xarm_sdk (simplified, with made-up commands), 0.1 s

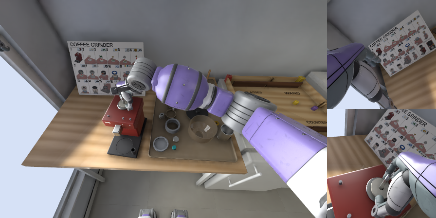R 426 171 177, -11 18 -98, 83 56 1, 24, tips 16 20 107, 17 72 108, 6 45 63, -10 43 56. L 358 449 410, 8 0 -100, -100 0 -8, 96, tips 15 12 123, 21 -106 124, 4 -106 125, -13 -107 122. Base. Head 1 51. Camera 76 2 580, 63 1 -78, 2 -100 0
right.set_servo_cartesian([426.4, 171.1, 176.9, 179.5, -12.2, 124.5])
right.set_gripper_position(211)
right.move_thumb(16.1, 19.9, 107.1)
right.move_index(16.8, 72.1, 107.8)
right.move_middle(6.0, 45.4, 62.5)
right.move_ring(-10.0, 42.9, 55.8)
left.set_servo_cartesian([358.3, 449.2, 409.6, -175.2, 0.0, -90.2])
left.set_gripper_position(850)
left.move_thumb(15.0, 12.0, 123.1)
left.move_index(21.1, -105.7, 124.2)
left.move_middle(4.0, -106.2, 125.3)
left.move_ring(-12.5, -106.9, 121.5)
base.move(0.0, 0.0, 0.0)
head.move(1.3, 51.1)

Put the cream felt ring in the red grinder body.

right.set_servo_cartesian([426.4, 170.0, 172.7, 179.6, -12.2, 124.4])
right.set_gripper_position(75)
right.move_thumb(15.7, 24.3, 105.7)
right.move_index(17.0, 67.2, 106.2)
right.move_middle(6.0, 45.1, 62.8)
right.move_ring(-10.0, 42.1, 56.6)
left.set_servo_cartesian([358.5, 449.0, 409.6, -175.3, 0.0, -90.1])
